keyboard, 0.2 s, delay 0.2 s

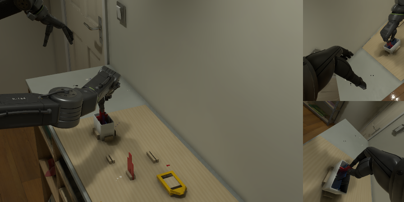R -181 782 1391, 1 100 8, -30 -7 95, 2, tips 13 27 105, 13 47 106, 6 37 56, -8 35 49, -18 35 44. L -353 583 1540, 0 100 0, -95 0 -31, 81, tips 13 10 103, 18 -89 104, 3 -90 105, -11 -90 102, -24 -88 86. Base. Camera 1767, 0 48 88, 100 -1 0

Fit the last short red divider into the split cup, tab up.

R> d16 r1 s36 k1 e11 j1 z8 middle 0 0 1 ring 0 0 1
